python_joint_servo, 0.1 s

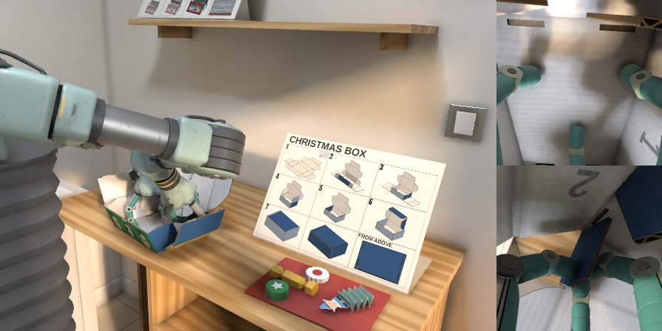R joints 71 27 -102 107 60 -92 34, 547 -104 57, 55 -3 -83, 7 100 1, 0, tips 0 -10 132, 5 5 133, -5 5 133. L joints 58 13 -74 79 94 -111 -54, 511 35 16, 0 0 -100, 88 48 0, 86, tips 0 53 146, 44 -25 145, -41 -27 145. Torso joints 434. Base. Camera -151 -862 540, 73 61 -31, 65 -76 3
right.servo_j([1.247, 0.475, -1.784, 1.861, 1.046, -1.600, 0.597])
right.gripper.move(0.000)
right.move_thumb(0.000, -0.010, 0.132)
right.move_index(0.005, 0.005, 0.133)
right.move_middle(-0.005, 0.005, 0.133)
left.servo_j([1.018, 0.219, -1.297, 1.371, 1.642, -1.930, -0.945])
left.gripper.move(0.086)
left.move_thumb(0.000, 0.053, 0.146)
left.move_index(0.044, -0.025, 0.145)
left.move_middle(-0.041, -0.027, 0.145)
torso.move(0.434)
base.move(0.000, 0.000, 0.000)

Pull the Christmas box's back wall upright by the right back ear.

right.servo_j([1.202, 0.478, -1.806, 1.899, 0.969, -1.642, 0.668])
right.gripper.move(0.019)
right.move_thumb(0.000, 0.010, 0.116)
right.move_index(-0.017, -0.010, 0.105)
right.move_middle(0.019, -0.011, 0.104)
left.servo_j([0.998, 0.218, -1.300, 1.359, 1.610, -1.908, -0.955])
left.gripper.move(0.092)
left.move_thumb(0.000, 0.054, 0.147)
left.move_index(0.047, -0.027, 0.147)
left.move_middle(-0.046, -0.026, 0.146)
